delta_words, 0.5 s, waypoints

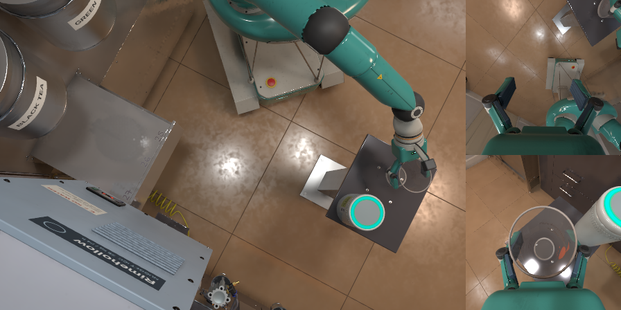R 459 1139 23, 26 65 -71, -94 0 -34, 75. L 622 967 244, 0 100 0, -96 0 -29, 96. Camera 1228, -1 100 8, 100 1 0

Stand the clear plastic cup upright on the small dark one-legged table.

R right 7 down 37 near 22 ccw 2 close 2 L away 1
